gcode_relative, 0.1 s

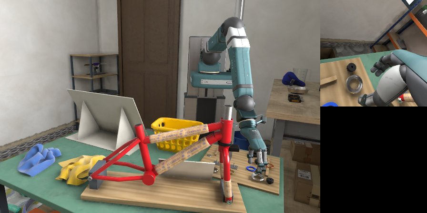R 677 99 808, 0 0 -100, 99 14 0, 58, tips 15 10 124, 21 83 125, 4 84 125. Base. Camera 1470 -212 1234, -97 -6 -26, -6 100 2

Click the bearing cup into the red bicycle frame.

G91 G1 X-0.2 Y4.7 Z-0.3 A0.0 B0.0 C0.5 S58.3
